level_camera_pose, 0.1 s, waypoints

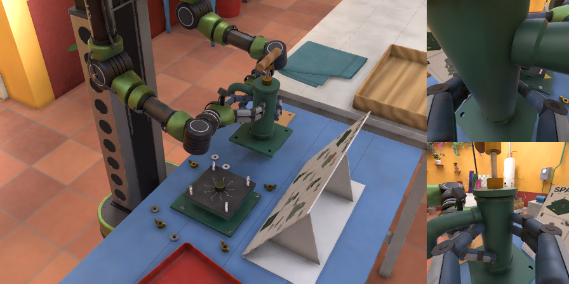R 112 756 1069, 88 5 46, 47 -4 -88, 43, tips 0 -31 145, 12 29 146, -12 28 146. L 135 814 1085, 6 35 -94, -99 16 0, 61, tips 0 36 144, 12 -43 147, -12 -42 147. Base. Camera 1737, -1 64 76, 100 1 0
R528689517588505546547496412043t500500500i500500500m500500500 L534703521506535406401516500061t500500500i500500500m500500500 B500500500

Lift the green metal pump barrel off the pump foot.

R528696517589505546546499411028t500504500i500499500 L534710522506534406402519500046t500476494i500526496m500524495 B500499500
